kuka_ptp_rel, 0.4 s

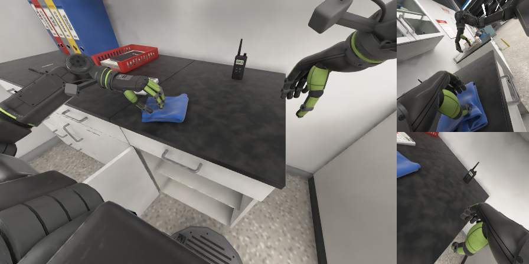R joints 115 34 -76 105 -92 87 -128, 450 -58 1015, 0 1 -100, 93 38 1, 62, tips 15 8 124, 21 85 126, 4 85 125, -13 86 122, -27 88 109. L joints -38 84 55 103 146 -70 -60, 377 334 930, 18 -46 -87, -33 80 -49, 33, tips 15 -23 125, 21 -71 125, 4 -71 125, -13 -69 121, -28 -71 109. Torso joints 223. Camera 94 36 1195, 64 30 -71, 42 -91 0

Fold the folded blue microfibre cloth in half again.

L: PTP_REL {A1 1.66, A2 5.75, A3 1.19, A4 -4.51, A5 -1.19, A6 -4.49, A7 2.95}
L: GRIP(31.0)
L: SET_thumb({thumb_x 0.0, thumb_y 3.1, thumb_z 0.4})
L: SET_index({index_x 0.0, index_y -0.6, index_z 0.0})
L: SET_middle({middle_x 0.0, middle_y 0.2, middle_z 0.0})
L: SET_ring({ring_x 0.0, ring_y -4.7, ring_z 0.0})
L: SET_little({little_x -0.1, little_y -4.7, little_z 0.0})
